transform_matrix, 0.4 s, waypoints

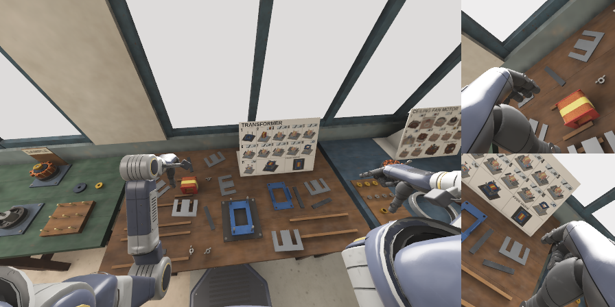R 284 -485 1101, 0 0 -100, 100 8 0, 72, tips 15 -12 123, 15 105 124, 6 43 74, -10 40 66, -21 39 60. L 469 176 1016, -1 0 -100, -100 2 1, 81, tips 15 0 125, 21 -95 126, 4 -98 125, -12 -97 122, -28 -98 106. Base. Camera 110 -10 1540, 65 -7 -76, -10 -99 0
right matrix: -0.081 0.997 0.003 0.284 0.997 0.081 0.001 -0.485 0.001 0.003 -1.000 1.101; gripper: 0.072; thumb: 0.015 -0.012 0.123; index: 0.015 0.105 0.124; middle: 0.006 0.043 0.074; ring: -0.010 0.040 0.066; little: -0.021 0.039 0.060
left matrix: -0.017 -1.000 -0.008 0.469 -1.000 0.017 0.004 0.176 -0.004 0.008 -1.000 1.016; gripper: 0.081; thumb: 0.015 0.000 0.125; index: 0.021 -0.095 0.126; middle: 0.004 -0.098 0.125; ring: -0.012 -0.097 0.122; little: -0.028 -0.098 0.106
base: 0.000 0.000 0.000

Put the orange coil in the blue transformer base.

right matrix: -0.081 0.997 0.003 0.284 0.997 0.081 0.002 -0.485 0.001 0.003 -1.000 1.101; gripper: 0.071; middle: 0.006 0.043 0.075
left matrix: -0.023 -1.000 -0.001 0.508 -1.000 0.023 0.003 0.160 -0.003 0.001 -1.000 0.962; gripper: 0.084; thumb: 0.015 0.003 0.124; index: 0.021 -0.096 0.125; middle: 0.004 -0.097 0.125; ring: -0.013 -0.097 0.122; little: -0.027 -0.097 0.106
